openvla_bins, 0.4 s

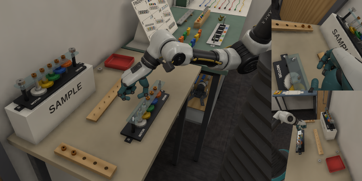R -7 31 813, 1 81 59, -97 15 -19, 14, tips 17 27 106, 17 67 108, 6 44 74, -10 41 66, -21 39 60. Base. Camera 608, 0 -81 -59

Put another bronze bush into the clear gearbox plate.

72 156 88 128 126 128 37 128 128 128 128 128 128 128 128 128 128 128 128 128 128 128 128 128 128
